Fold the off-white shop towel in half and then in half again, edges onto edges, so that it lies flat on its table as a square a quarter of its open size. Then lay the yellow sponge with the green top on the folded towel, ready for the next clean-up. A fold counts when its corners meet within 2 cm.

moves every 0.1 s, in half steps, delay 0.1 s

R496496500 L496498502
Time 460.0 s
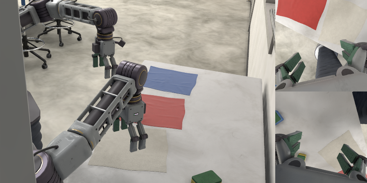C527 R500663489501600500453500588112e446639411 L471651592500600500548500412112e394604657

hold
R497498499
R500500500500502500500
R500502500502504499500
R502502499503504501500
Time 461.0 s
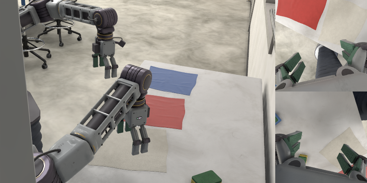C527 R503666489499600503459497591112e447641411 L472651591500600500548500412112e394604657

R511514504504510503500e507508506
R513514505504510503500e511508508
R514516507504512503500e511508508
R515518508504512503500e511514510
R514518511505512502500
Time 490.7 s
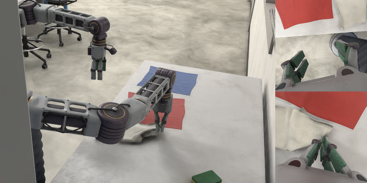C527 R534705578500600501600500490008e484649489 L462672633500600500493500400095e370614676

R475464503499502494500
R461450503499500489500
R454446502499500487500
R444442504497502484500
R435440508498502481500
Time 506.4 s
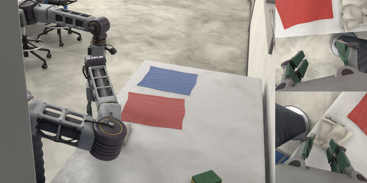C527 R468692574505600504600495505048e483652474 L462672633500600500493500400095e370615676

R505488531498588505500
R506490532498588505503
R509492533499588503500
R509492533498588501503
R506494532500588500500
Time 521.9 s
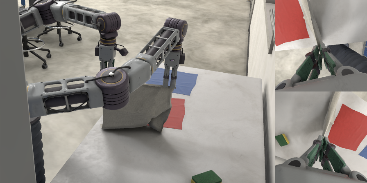C527 R539653578500600500511500599002e484622497 L475653584500600500489500401008e400605651

R497418508 L497420508e497468484
R496434506 L496434506e499478487
R495452504 L497452504e500488491
R499474503 L499474503e503492492
R498490501
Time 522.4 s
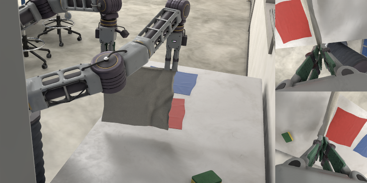C527 R539634580500600500511500599002e481612505 L475634586500600500489500401008e398598648

hold
hold
hold
hold
R495498498 L494496501
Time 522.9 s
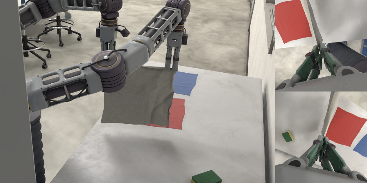C527 R540634580500600500511500599002e480611506 L475634586500600500489500401008e398597648

R493498499
hold
L496498500
hold
hold
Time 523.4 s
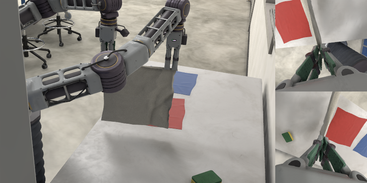C527 R539634580500600500511500599002e480611505 L475634586500600500489500401008e398597648

hold
hold
hold
hold
hold
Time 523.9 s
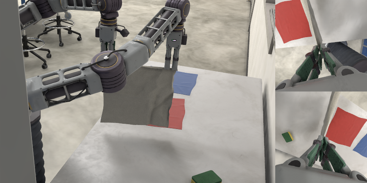C527 R539634580500600500511500599002e480611505 L475634586500600500489500401008e398597648

hold
hold
hold
hold
hold
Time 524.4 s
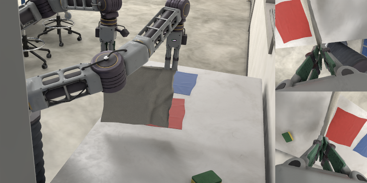C527 R539634580500600500511500599002e480611505 L475634586500600500489500401008e398597648

hold
hold
hold
hold
hold
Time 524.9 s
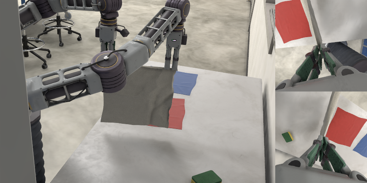C527 R539634580500600500511500599002e480611505 L475634586500600500489500401008e398597648

hold
hold
hold
hold
hold
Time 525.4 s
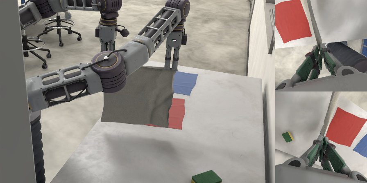C527 R539634580500600500511500599002e480611505 L475634586500600500489500401008e398597648

hold
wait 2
R494510478 L495510480
R491526458e513510443 L492526460
R490538441502500499500e517516423 L491538442
R490540436e514520425 L490542436499500498500
